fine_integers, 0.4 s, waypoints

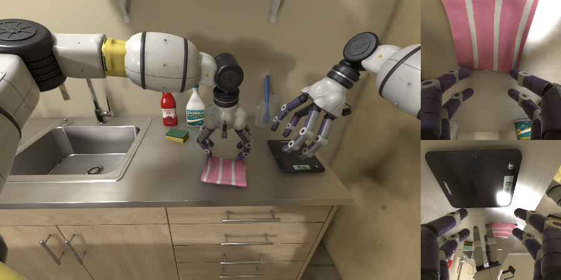R 830 -6 1022, -18 44 -88, -93 -37 0, 120, tips 30 -72 235, 29 73 235, -29 72 235, -29 -72 235. L 795 223 942, 23 5 -97, -26 97 -1, 99, tips 30 61 234, 29 -64 234, -29 -61 235, -29 60 235. Camera 154 33 1407, 79 31 -54, 37 -93 0
83007,-577,102172,-23243,15701,5856,11985,2997,-7224,23510,2948,7321,23450,-2948,7231,23491,-2948,-7227,23488,79539,22339,94162,-3847,28826,310,9901,2967,6087,23446,2948,-6375,23427,-2948,-6052,23471,-2948,6039,23458

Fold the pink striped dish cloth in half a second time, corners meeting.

83035,-532,102151,-23245,15701,5860,12001,2996,-7239,23510,2948,7353,23446,-2948,7265,23492,-2948,-7261,23489,79514,22422,93764,-3843,28770,240,10293,2975,6252,23471,2948,-6390,23431,-2948,-5708,23469,-2948,5704,23456
